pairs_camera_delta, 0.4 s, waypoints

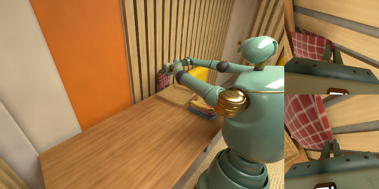R 285 -285 1369, -67 11 74, -36 -92 -19, 11. L 178 -223 1274, -57 5 82, -36 -91 -19, 11. Base. Camera 1477, -6 -87 -50

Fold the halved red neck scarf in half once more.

R: position x=-4 y=+16 z=+14 rotation rx=-0.2 ry=+0.3 rz=-0.2 grip=-5 | L: position x=-3 y=+16 z=+15 rotation rx=-0.1 ry=+0.2 rz=-0.2 grip=-4 | base forward=+0 left=+1 turn_left=+0.0
